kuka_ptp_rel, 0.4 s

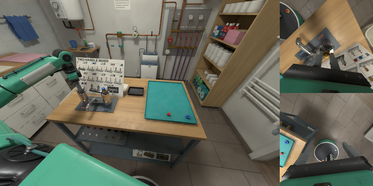R joints 103 82 -82 122 -77 106 -103, 420 -421 1042, 0 0 -100, -57 -82 0, 110. L joints 40 86 -27 99 89 -103 157, 468 595 978, 0 0 -100, 57 82 0, 24. Torso joints 563. Base. Camera 133 30 1363, 71 26 -65, 35 -94 0

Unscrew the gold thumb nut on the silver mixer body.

L: PTP_REL {A1 -0.29, A2 0.23, A3 0.01, A4 0.02, A5 0.23, A6 0.48, A7 2.97}
L: GRIP(18.8)
